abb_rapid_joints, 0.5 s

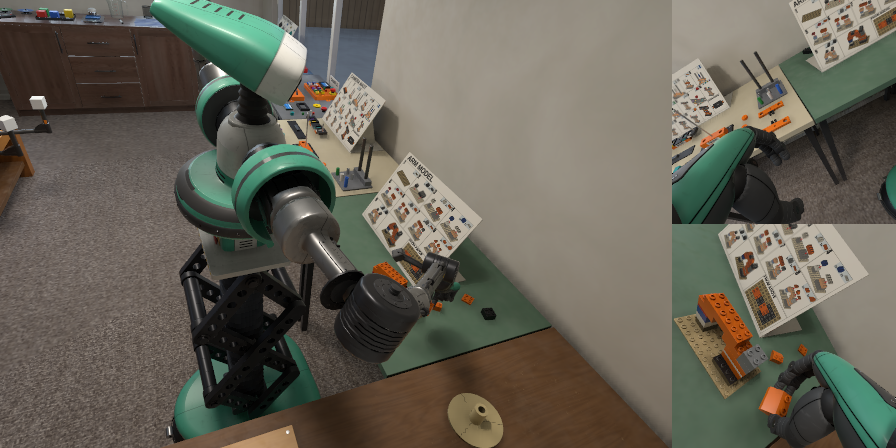R joints 11 92 -33 123 73 -38 4, 383 -316 134, -6 -9 -99, 84 53 -10, 26, tips 15 24 124, 24 65 126, 6 65 125, -10 42 56, -22 41 51. L joints 13 134 -97 121 56 41 36, 114 503 143, 3 -17 -98, -100 2 -3, 50, tips 15 -14 124, 24 -79 125, 7 -79 125, -10 -40 66, -21 -39 59. Torso joints 342. Base. Camera -194 -785 884, 40 69 -60, 90 -42 11
T_ROB_R: MoveAbsJ [11.3,91.8,-33.0,122.7,72.8,-37.9,4.4], vmax, fine, tool0;
T_ROB_R: g_MoveTo 25.8;
T_ROB_R: Set_thumb [15.1,24.3,124.3];
T_ROB_R: Set_index [24.4,64.9,125.5];
T_ROB_R: Set_middle [6.5,65.2,125.5];
T_ROB_R: Set_ring [-10.4,42.4,56.0];
T_ROB_R: Set_little [-21.8,41.5,50.9];
T_ROB_L: MoveAbsJ [12.8,133.8,-97.4,120.9,55.5,40.6,35.9], vmax, fine, tool0;
T_ROB_L: g_MoveTo 49.9;
T_ROB_L: Set_thumb [15.4,-14.3,124.1];
T_ROB_L: Set_index [23.6,-79.0,124.7];
T_ROB_L: Set_middle [6.6,-79.5,124.9];
T_ROB_L: Set_ring [-10.0,-40.1,66.1];
T_ROB_L: Set_little [-21.0,-38.9,59.3];
Set_torso [341.9];
Set_base [0.0,0.0,0.0];

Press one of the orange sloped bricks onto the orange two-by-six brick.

T_ROB_R: MoveAbsJ [18.3,71.4,-31.8,132.2,48.6,-64.5,31.8], vmax, fine, tool0;
T_ROB_R: g_MoveTo 10.9;
T_ROB_R: Set_thumb [18.2,54.9,113.4];
T_ROB_R: Set_index [21.7,48.6,119.6];
T_ROB_R: Set_middle [6.0,49.4,119.1];
T_ROB_R: Set_ring [-10.6,42.6,55.9];
T_ROB_R: Set_little [-21.1,40.7,51.5];
T_ROB_L: MoveAbsJ [12.8,133.7,-97.4,120.9,55.5,40.7,35.9], vmax, fine, tool0;
T_ROB_L: g_MoveTo 50.2;
T_ROB_L: Set_thumb [15.5,-14.4,124.2];
T_ROB_L: Set_ring [-10.1,-40.0,65.5];
T_ROB_L: Set_little [-20.7,-38.9,59.3];
